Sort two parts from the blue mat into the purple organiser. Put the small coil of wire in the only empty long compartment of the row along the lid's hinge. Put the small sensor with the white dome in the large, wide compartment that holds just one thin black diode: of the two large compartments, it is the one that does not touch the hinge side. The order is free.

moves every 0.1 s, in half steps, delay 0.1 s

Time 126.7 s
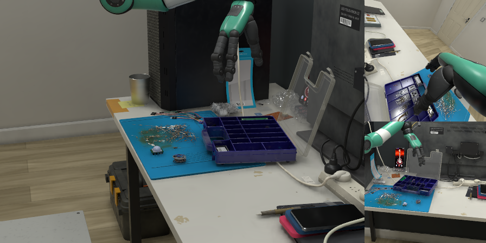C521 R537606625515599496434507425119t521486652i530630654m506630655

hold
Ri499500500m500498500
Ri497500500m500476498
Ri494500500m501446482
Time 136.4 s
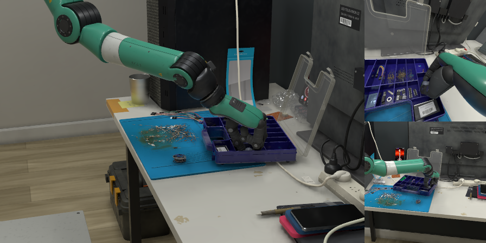C521 R540654605513595528591500458006t521538653i524575655m509556579

Rt500498500i500502500
Rt500498500i499502500
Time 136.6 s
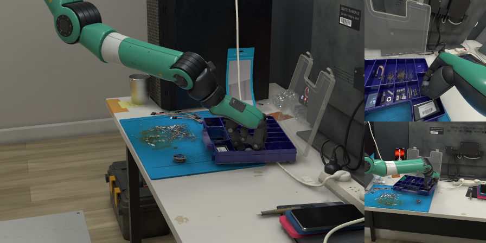C521 R540654605513595528591500458008t521537653i524576655m509555579

R500502500t500498500i499503500
Rt501500500m500501504
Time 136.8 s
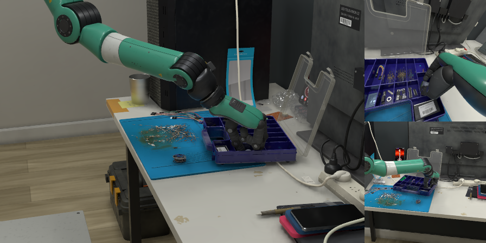C521 R540654605513595528591500458009t521536653i523578655m509555579

hold
Rm500500502
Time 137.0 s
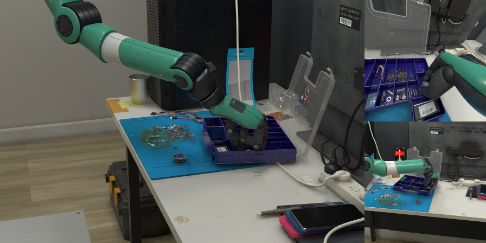C521 R540654605513595528591500458011t521536653i523579655m509555580

Rm500500502
R500496500m500499502
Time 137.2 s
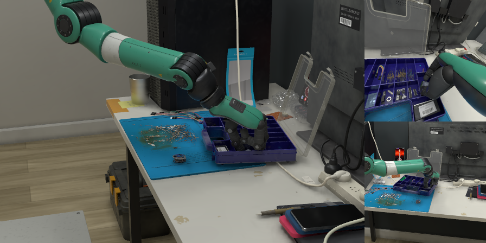C521 R540654605513595528591500458011t522536653i523580655m509555582

R500492500
R500478500m500499504
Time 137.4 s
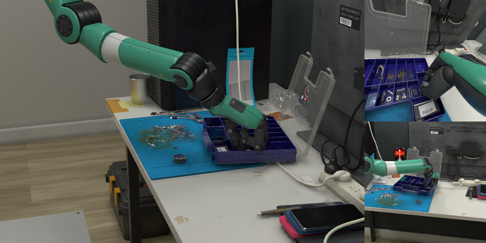C521 R540654605513595528591500458011t522536653i523580655m509555583

R497464501t500499500i500501500m500498504
R487458500496502503500t499494500i499506500m500498505
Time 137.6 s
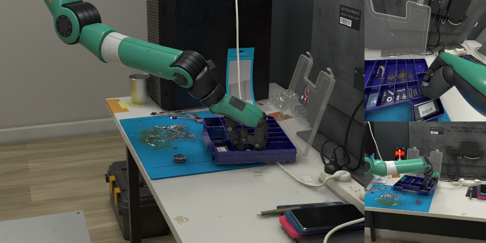C521 R540652605513595528591500458010t522536653i523580655m509554585

R471462499493506505500t500488500i499511499m500500503
R449474504487510507500t500489500i499511499m500500503
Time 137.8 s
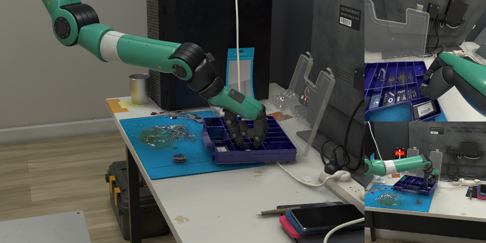C521 R538647605513595527590500457012t521535653i523582655m509553588

R427488504482514509500m500501502
R413498504480516513500t500497500m500501503
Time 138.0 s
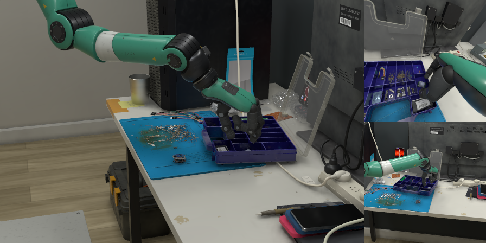C521 R533644605512597522589500454025t521526653i522590654m509553590

R409500504479516514500
R409502504479516516500
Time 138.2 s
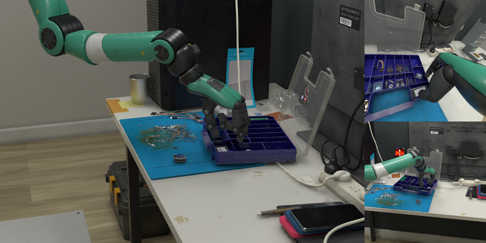C521 R523643605509599514586500448028t521524653i522593654m509553592

R409506504479518516500
R416510503480516517500
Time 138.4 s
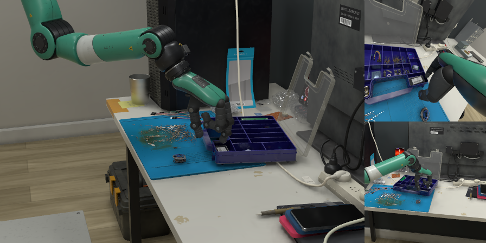C521 R513643605504600505582499443029t521523653i522593654m509554593

R426512501483514516500
R449510499489510513500
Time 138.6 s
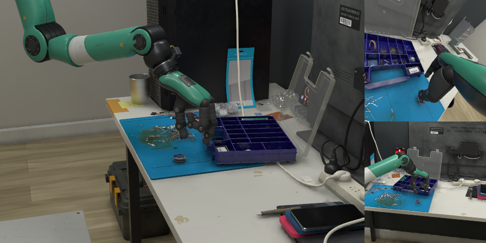C521 R503644605499600498578499438029t521523653i522593654m509554593

R472508502494504508500
R490506502
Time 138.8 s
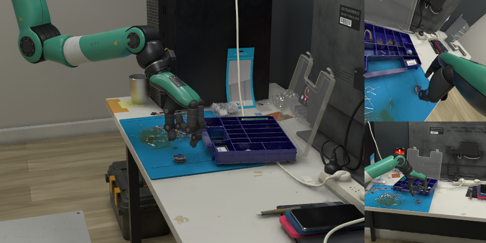C521 R496645605495600493576500434029t521523653i522593654m509554593

R497502501
hold
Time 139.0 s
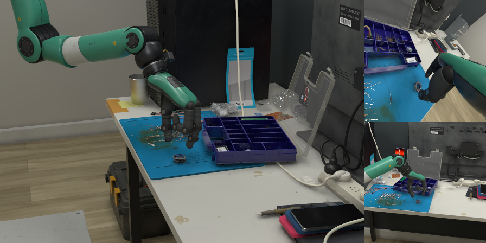C521 R495646605493599492575500434029t521523653i522593654m509554593

hold
R500504500
R501510498500496500500t500503500i500499500
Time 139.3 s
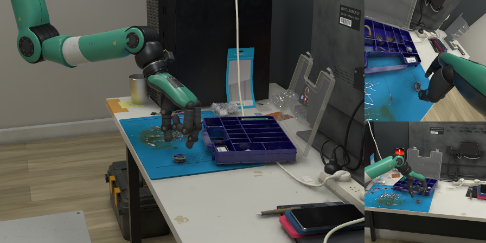C521 R495646605493599492575500434029t521523653i522593654m509554593

R501522498500494500500
R501534498500492500500t500506499i500496500m500500498
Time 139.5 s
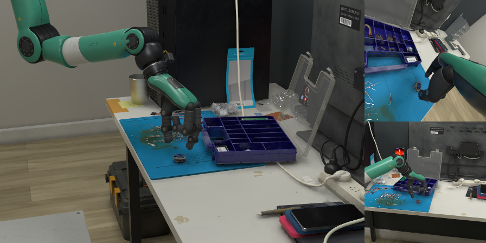C521 R495647605493599492576500435029t521524653i522593654m509554593

R500538500t500501500i500497500m500501500
R500538500t500503500
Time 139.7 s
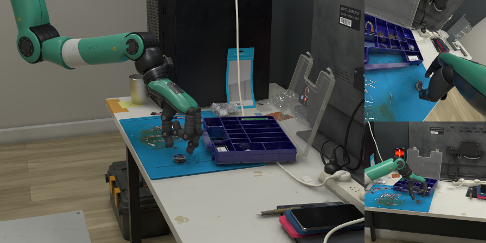C521 R495651604493599492578501437025t521527653i522591654m509554592

R500526500t500500501
R500514500t500504500i500497500
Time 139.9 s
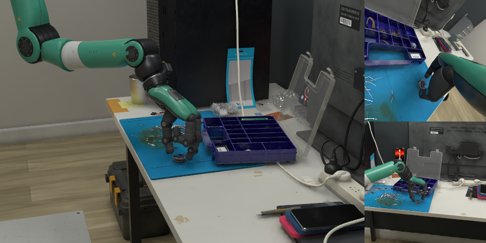C521 R495655604493599492578501438024t521528653i522590654m509555592

Rt500504500
Rt500505500i501497501
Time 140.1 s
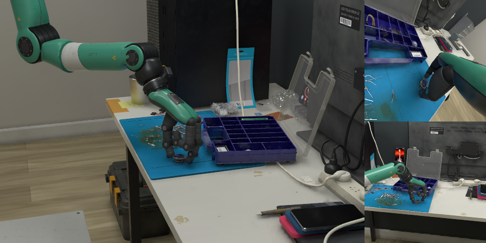C521 R495657604493599492578500438022t522529653i522589654m509555593

Rt500504500i501497501
Rt500504500i501496500
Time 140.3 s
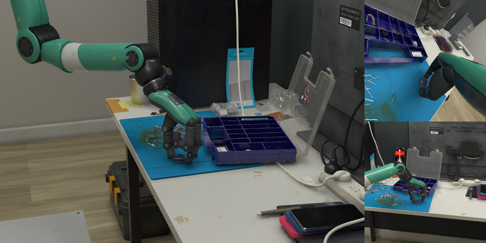C521 R495657604493599492578500438018t522532653i522587655m509555593

Rt499504500i500494500
Rt500501499i500497499
